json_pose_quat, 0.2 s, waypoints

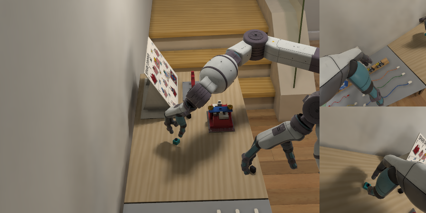R 910 -150 63, 0 0 -100, 80 -60 0, 15, tips 22 33 153, 23 82 154, 9 55 92. L 614 432 350, 0 0 -100, -100 0 0, 119, tips 21 14 152, 30 -130 154, 6 -130 154. Base. Camera 872 1468 1257, 5 -84 -54, -100 -2 -7
{"right": {"position": [0.910, -0.150, 0.063], "rotation": [0.000, -0.895, -0.446, 0.000], "gripper": 0.015, "thumb": [0.022, 0.033, 0.153], "index": [0.023, 0.082, 0.154], "middle": [0.009, 0.055, 0.092]}, "left": {"position": [0.614, 0.432, 0.350], "rotation": [0.000, -0.707, 0.707, 0.000], "gripper": 0.119, "thumb": [0.021, 0.014, 0.152], "index": [0.030, -0.130, 0.154], "middle": [0.006, -0.130, 0.154]}, "base": [0.000, 0.000, 0.000]}

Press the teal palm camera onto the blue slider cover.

{"right": {"position": [0.911, -0.150, 0.058], "rotation": [0.000, -0.896, -0.445, -0.001], "gripper": 0.021, "thumb": [0.021, 0.029, 0.153], "index": [0.022, 0.087, 0.154], "middle": [0.009, 0.055, 0.093]}}
